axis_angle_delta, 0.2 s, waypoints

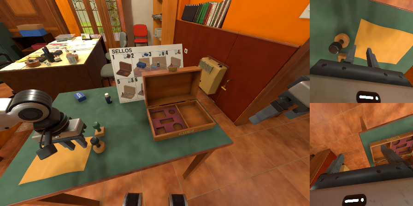R 314 -330 201, 20 4 -98, -18 98 0, 110. L 290 291 49, 0 0 -100, -23 97 0, 32. Base. Camera 123 2 428, 73 1 -68, 2 -100 0

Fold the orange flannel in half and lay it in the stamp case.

right position: 0.0 0.0 0.0
left position: 0.2 -0.1 -1.9; rotation: -0.07 -0.31 -0.95 0.3
base: 0.0 0.0 0.0
